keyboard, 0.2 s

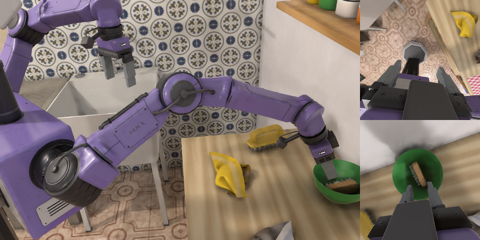R 378 580 655, 44 90 -1, -10 3 -99, 39. L -205 327 822, 0 100 0, 73 0 -68, 94. Camera 684, -4 51 86, 100 8 0

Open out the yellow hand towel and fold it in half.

R> a17 f1 s1 i1 e7 j3
